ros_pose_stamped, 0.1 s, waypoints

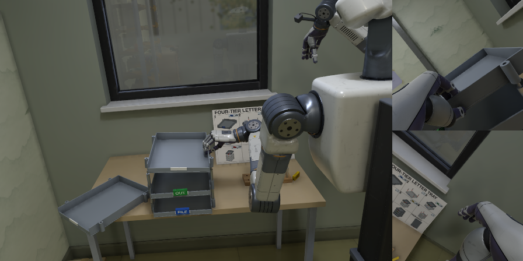R 609 -46 553, 0 0 -100, 100 0 0, 96, tips 15 -12 123, 21 106 124, 4 106 125, -13 107 122, -28 104 102. L 507 415 210, 9 60 -79, -7 -79 -61, 1, tips 15 -38 125, 22 -55 125, 4 -53 125, -12 -52 122, -27 -60 109. Base. Camera -668 455 761, 93 0 -36, -3 -100 -8
right_pose: {position: {x: 0.6088, y: -0.0465, z: 0.5529}, orientation: {x: -0.707, y: -0.707, z: 0.000, w: 0.000}}
right_gripper: {position: 0.0960}
right_thumb: {thumb_x: 0.0150, thumb_y: -0.0120, thumb_z: 0.1231}
right_index: {index_x: 0.0211, index_y: 0.1056, index_z: 0.1242}
right_middle: {middle_x: 0.0040, middle_y: 0.1062, middle_z: 0.1253}
right_ring: {ring_x: -0.0125, ring_y: 0.1067, ring_z: 0.1216}
right_little: {little_x: -0.0281, little_y: 0.1044, little_z: 0.1022}
left_pose: {position: {x: 0.5073, y: 0.4154, z: 0.2102}, orientation: {x: -0.946, y: 0.045, z: -0.032, w: 0.319}}
left_gripper: {position: 0.0006}
left_thumb: {thumb_x: 0.0149, thumb_y: -0.0384, thumb_z: 0.1245}
left_index: {index_x: 0.0215, index_y: -0.0552, index_z: 0.1247}
left_middle: {middle_x: 0.0038, middle_y: -0.0528, middle_z: 0.1247}
left_ring: {ring_x: -0.0123, ring_y: -0.0523, ring_z: 0.1215}
left_little: {little_x: -0.0269, little_y: -0.0604, little_z: 0.1090}
base: {forward: 0.0000, left: 0.0000, turn_left: 0.000}

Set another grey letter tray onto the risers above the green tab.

right_pose: {position: {x: 0.6085, y: -0.0469, z: 0.5526}, orientation: {x: -0.707, y: -0.707, z: 0.000, w: 0.000}}
left_pose: {position: {x: 0.5076, y: 0.4153, z: 0.2062}, orientation: {x: -0.944, y: 0.045, z: -0.033, w: 0.326}}
left_gripper: {position: 0.0000}
left_thumb: {thumb_x: 0.0164, thumb_y: -0.0633, thumb_z: 0.1133}
left_index: {index_x: 0.0202, index_y: -0.0422, index_z: 0.1196}
left_middle: {middle_x: 0.0041, middle_y: -0.0494, middle_z: 0.1228}
left_ring: {ring_x: -0.0114, ring_y: -0.0465, ring_z: 0.1187}
left_little: {little_x: -0.0275, little_y: -0.0607, little_z: 0.1084}
